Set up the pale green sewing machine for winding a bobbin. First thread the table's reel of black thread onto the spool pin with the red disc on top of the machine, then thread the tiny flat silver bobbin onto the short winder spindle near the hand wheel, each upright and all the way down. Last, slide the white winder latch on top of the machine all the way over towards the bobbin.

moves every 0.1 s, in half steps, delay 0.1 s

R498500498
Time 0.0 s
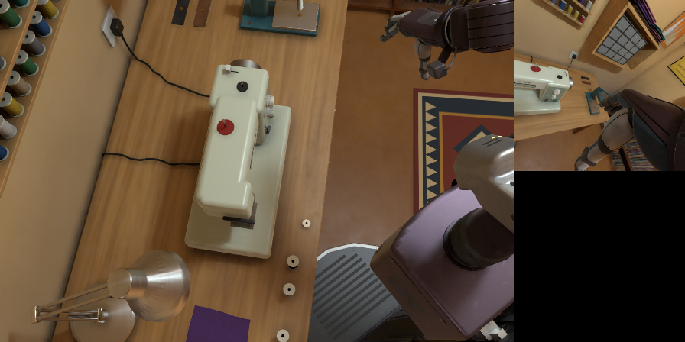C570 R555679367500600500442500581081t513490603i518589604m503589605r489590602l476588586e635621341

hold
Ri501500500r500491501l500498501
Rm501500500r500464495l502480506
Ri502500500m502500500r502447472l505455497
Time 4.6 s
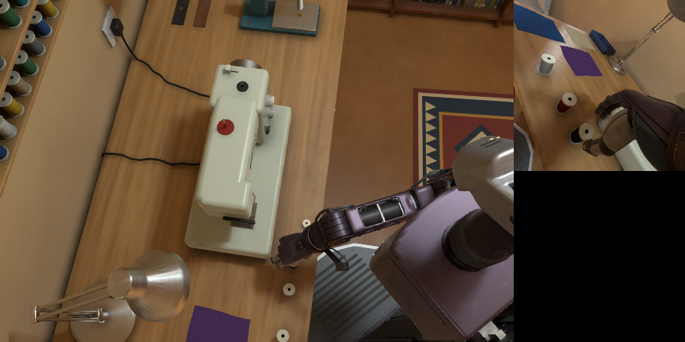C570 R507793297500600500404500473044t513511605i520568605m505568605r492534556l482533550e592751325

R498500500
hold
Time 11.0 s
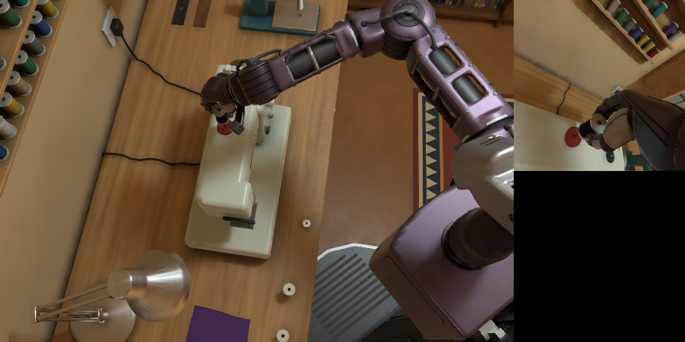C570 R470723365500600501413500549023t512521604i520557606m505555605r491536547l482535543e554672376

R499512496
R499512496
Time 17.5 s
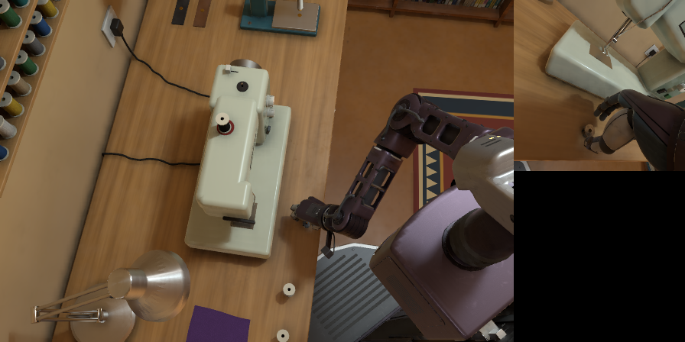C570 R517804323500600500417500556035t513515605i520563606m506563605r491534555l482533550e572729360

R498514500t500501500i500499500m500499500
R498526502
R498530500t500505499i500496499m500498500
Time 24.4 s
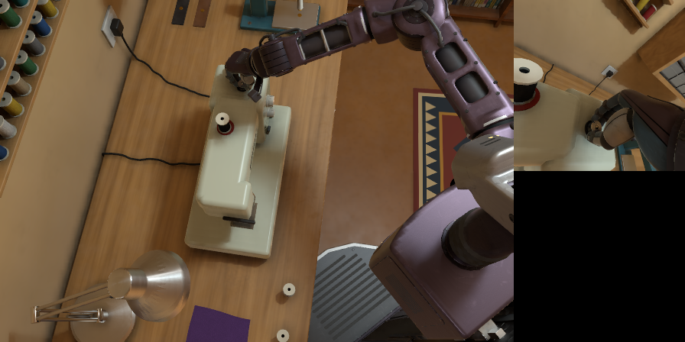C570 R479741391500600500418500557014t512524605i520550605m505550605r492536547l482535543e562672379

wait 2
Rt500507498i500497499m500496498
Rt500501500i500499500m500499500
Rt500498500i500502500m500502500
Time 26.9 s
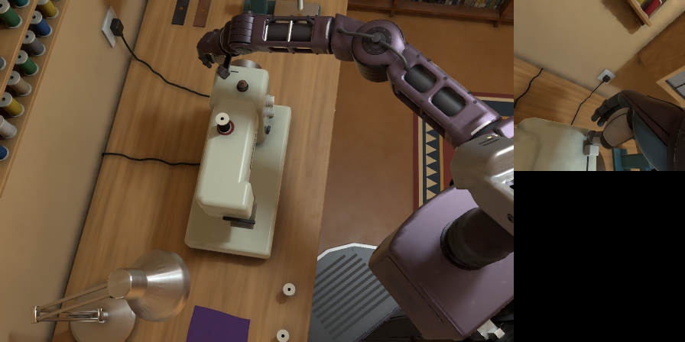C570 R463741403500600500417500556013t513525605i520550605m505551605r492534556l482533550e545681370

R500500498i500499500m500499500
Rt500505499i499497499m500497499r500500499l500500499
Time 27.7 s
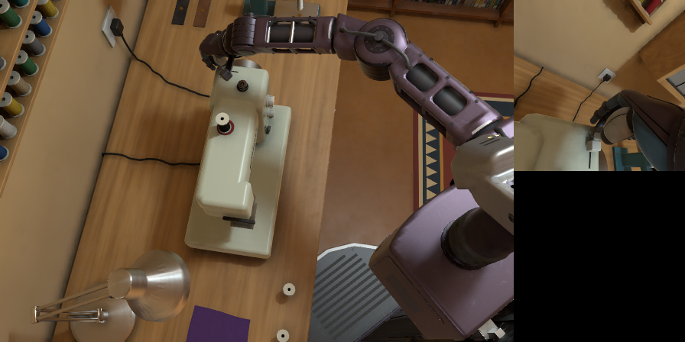C570 R465742403500600500417500556003t513531604i520547605m505547605r491534556l482533550e547681371

R511498494
R513500494t499499500
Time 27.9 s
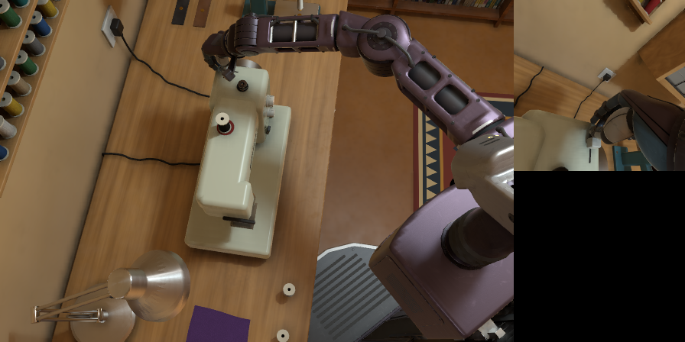C570 R466742403500600500417500556002t513532604i520547605m505547605r492534556l482533550e548680372

R513500494
R514498496
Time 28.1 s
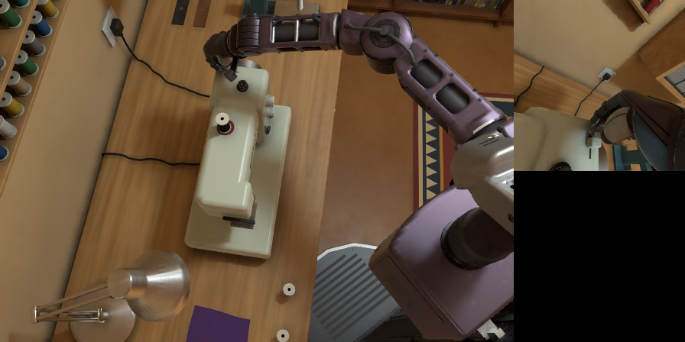C570 R467742403500600500417500556002t513532604i520547605m505547605r492534556l482533550e549679373

R514498496
R512498496
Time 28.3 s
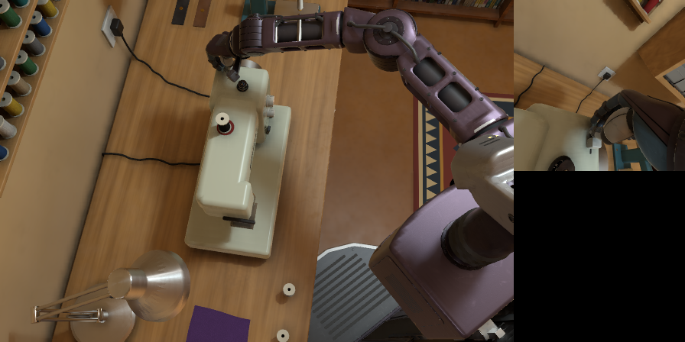C570 R469742402500600500417500556002t513532604i520547605m505547605r492534556l482533550e551678374

R512500496
R512500496
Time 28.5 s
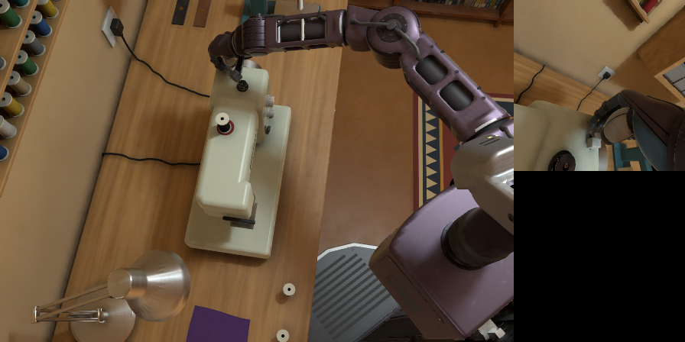C570 R470742402500600500417500556002t513532604i520547605m505547605r492534556l482533550e552678374

R509500495
R507498495
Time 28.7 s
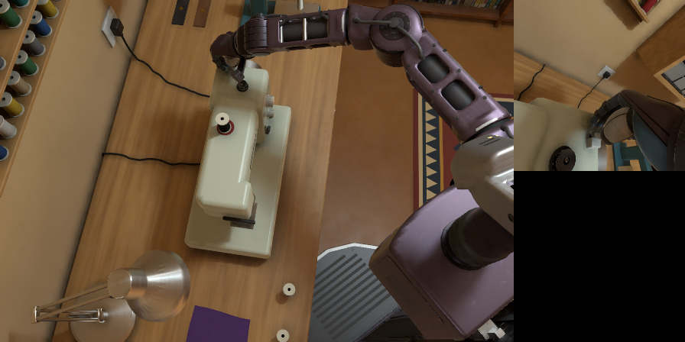C570 R471742402500600500417500556002t513532604i520547605m505547605r492534556l482533550e553677375

R508498497t499497501
R510498496
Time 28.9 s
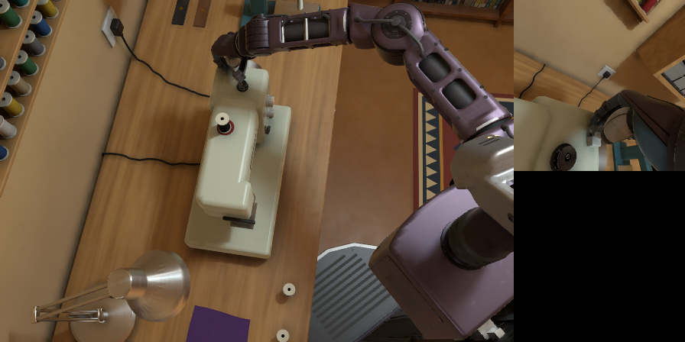C570 R471742402500600500417500556000t513534604i520547605m505547605r492534556l482533550e554677375

R499498496t498494502
hold
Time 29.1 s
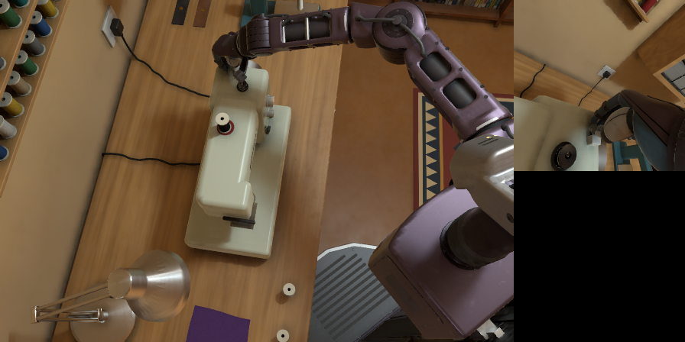C570 R472742402500600500417500556000t514536603i520547605m505547605r492534556l482533550e554677376

Rt498492502
R502500498t499493501
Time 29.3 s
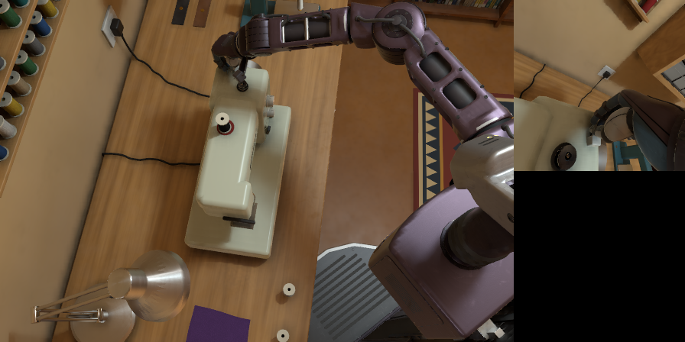C570 R471741402500600500417500556001t513534604i520547605m505547605r492534556l482533550e554677375

hold
Rt499493501
R502498498
R498482498t499492502
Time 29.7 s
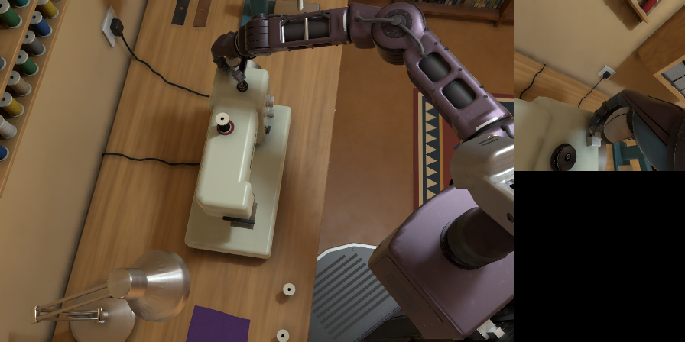C570 R471741402500600500417500556001t513533604i520547605m505547605r492534556l482533550e554677375

R496460499
R501430496
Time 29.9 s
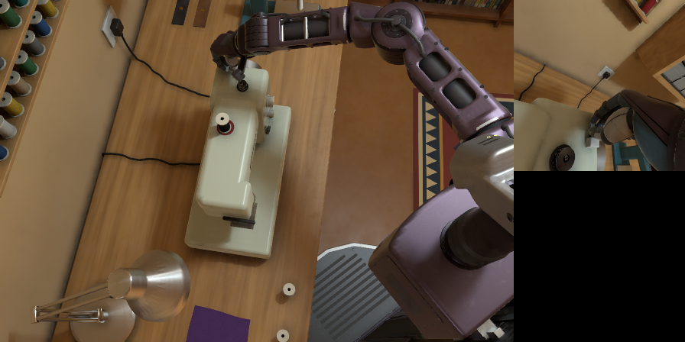C570 R471740402500600500417500556005t512529605i520547605m505547605r492534556l482533550e554677375

R510414488t499493500i500506500m500506500
R532414471t500495499i500510500m500510500
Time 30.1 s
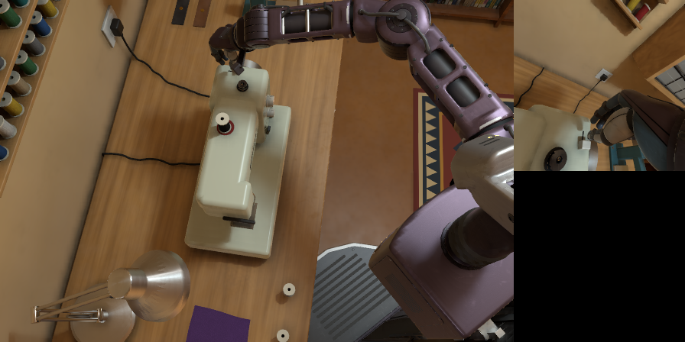C570 R471732402500600500417500556009t512526606i520547605m505547605r492534556l482533550e554674376

R552428457t501500499i500505500m500505500e562432519
R563446452t501491499i500513500m500513500
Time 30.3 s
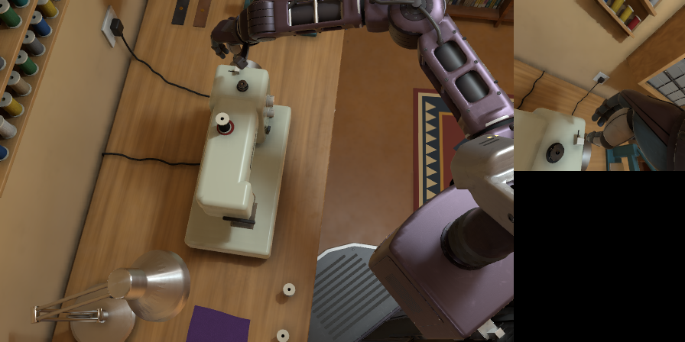C570 R475724399500600500417500556019t512522605i520554605m505554605r492534556l482533550e558668377

R561464452t501497499i500505500m500505500
R548478460t500486500i500515500m500515500
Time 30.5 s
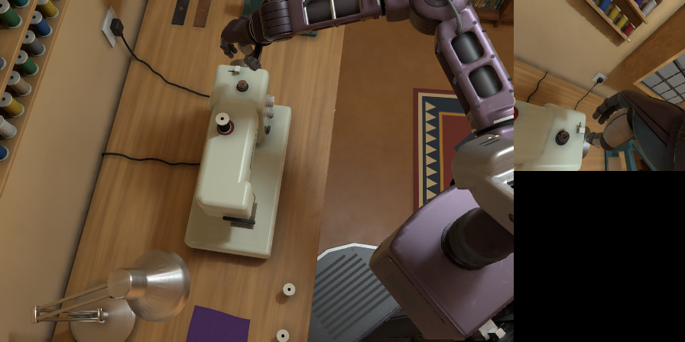C570 R481719395500600500417500556028t512519605i520559605m505559605r492534556l482533550e565661379

R536486470t500485500i500515500m500515500
R519492481
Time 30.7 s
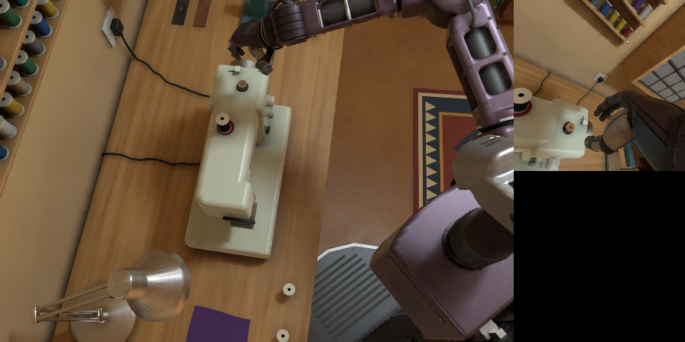C570 R486717391500600500417500556041t512513605i520566605m505566606r492534556l482533550e570658380

hold
hold
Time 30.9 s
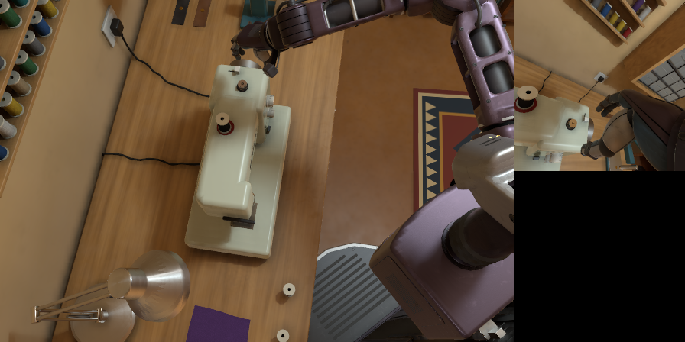C570 R488717390500600500417500556057t512505605i520575605m505575606r492534556l482533550e573658381

hold
hold
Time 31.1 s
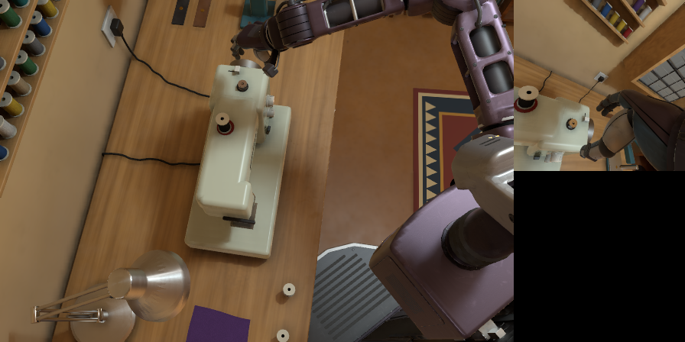C570 R487717390500600500417500556059t512503605i520575605m505576605r492534556l482533550e573657381

hold
hold
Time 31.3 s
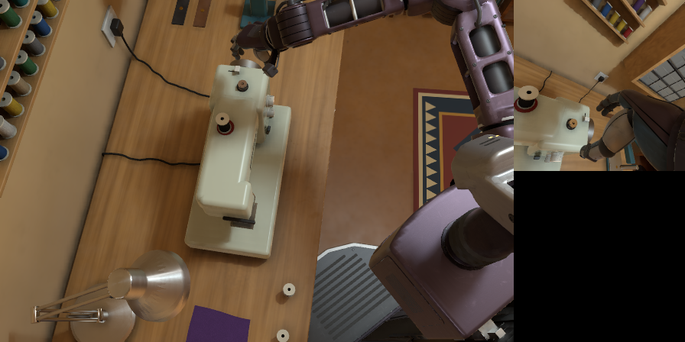C570 R487717390500600500417500556060t512503605i520575605m505576605r492534556l482533550e573657381

hold
hold
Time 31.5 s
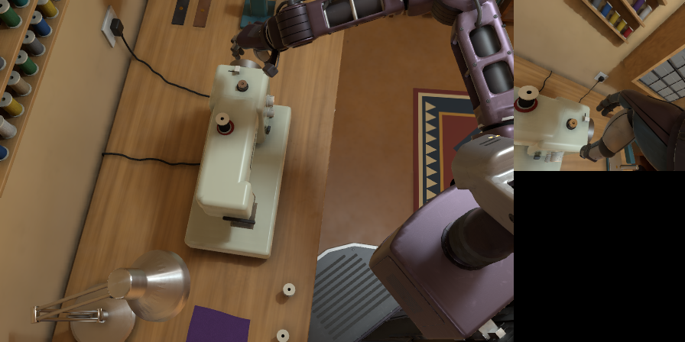C570 R488717390500600500417500556060t512503605i520576605m505576605r492534556l482533550e573657381

hold
hold
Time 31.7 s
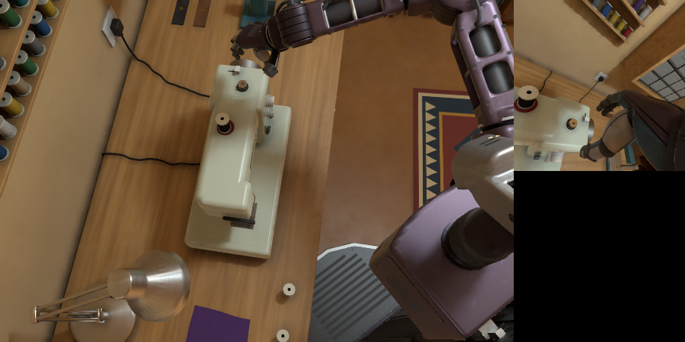C570 R487717390500600500417500556060t512503605i520576605m505576605r492534556l482533550e573657381

done
